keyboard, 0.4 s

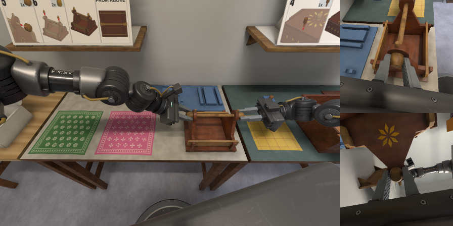R 279 412 334, -98 17 1, -1 0 -100, 25. L 72 410 335, 77 61 17, 1 26 -97, 24. Base. Head -15 50. Camera 548, 0 77 64, 100 0 0

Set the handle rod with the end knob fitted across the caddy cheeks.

R> a3 w1 x9 L> x10
